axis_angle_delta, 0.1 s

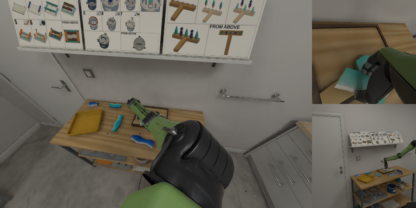R 499 -465 929, 8 26 -96, -47 -84 -26, 37, tips 16 21 124, 23 73 125, 7 72 125, -10 43 56. Base. Head -57 46. Camera 94 -69 1684, 38 -59 -72, -84 -54 0

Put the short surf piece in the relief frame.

position: 1.0 -0.6 0.3; rotation: -0.03 -0.15 0.99 8.8; gripper: 2.2; thumb: 0.3 3.7 -1.3; index: -0.2 -2.0 -0.5; middle: -0.1 -1.8 -0.7; ring: 0.0 0.0 0.0
base: 0.0 0.0 0.0
